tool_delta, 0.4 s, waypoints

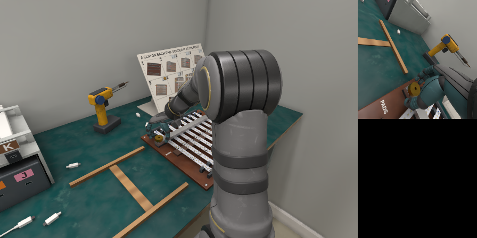R -63 414 549, 0 100 0, -91 0 41, 47, tips 12 9 104, 17 69 105, 3 69 106. Base. Camera 450, 1 52 85, 100 -2 0

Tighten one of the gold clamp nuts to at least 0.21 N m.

R500500459500500500501t500500500i500500500m500500500
